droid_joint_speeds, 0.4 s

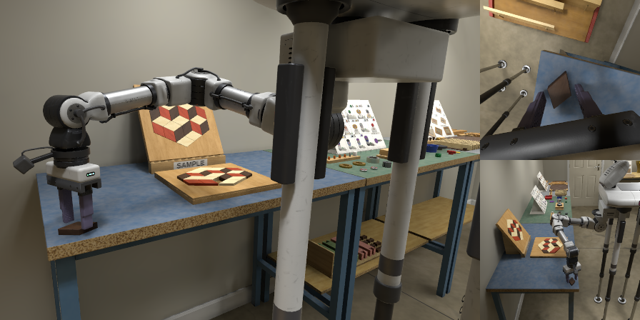R joints -9 103 -97 106 -79 80 -4, 471 433 27, 0 0 -100, 89 46 0, 52. Torso joints 627. Base. Camera -232 492 300, 81 -54 -21, -55 -84 2

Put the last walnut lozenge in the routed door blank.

[0.00, -0.01, -0.01, 0.00, -0.01, -0.01, 0.00, 0.57, 0.000, 0.000, 0.000, 0.000]
